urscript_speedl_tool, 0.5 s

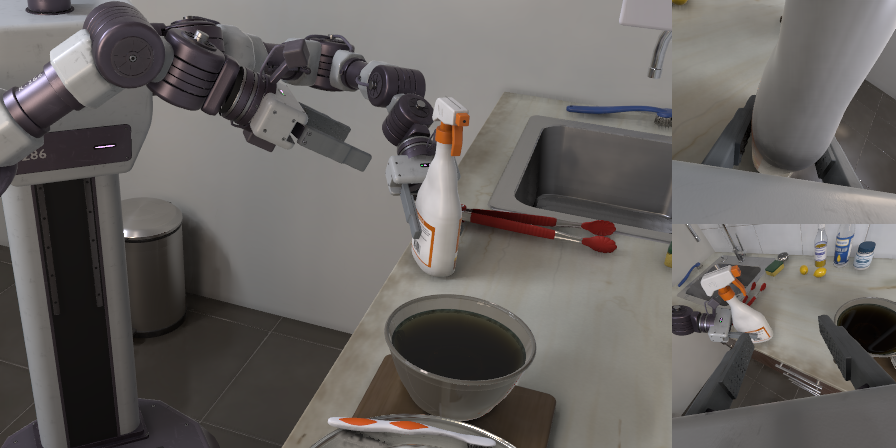R 35 390 950, 85 47 23, 26 0 -97, 81. L 184 598 1118, 18 47 -86, -98 0 -20, 56. Camera 656, 2 47 88, 100 -4 0

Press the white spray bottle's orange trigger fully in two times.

speedl(in_tool([0.000, -0.001, -0.001, 0.00, 0.00, 0.00]), a=5) # right
rq_move(54) # right
speedl(in_tool([-0.001, 0.001, 0.001, 0.01, -0.01, 0.00]), a=5) # left
rq_move(7) # left
